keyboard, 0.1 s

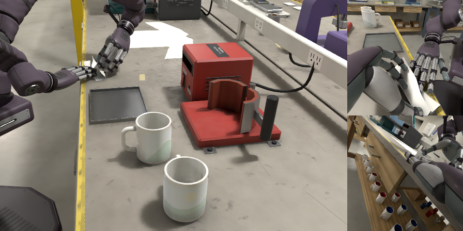R -348 550 1062, 11 89 44, 42 -44 79, 32, tips 61 118 83, 27 159 110, 5 171 116, -18 162 110, -41 137 96. L -258 453 1150, -61 76 -23, -25 9 96, 63, tips 15 7 140, 21 -91 141, 4 -50 141, -12 -92 136, -28 -94 121. Camera 1366, 1 50 87, 100 -3 0

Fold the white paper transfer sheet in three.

R> x1 L> a1 r1 s1 q1
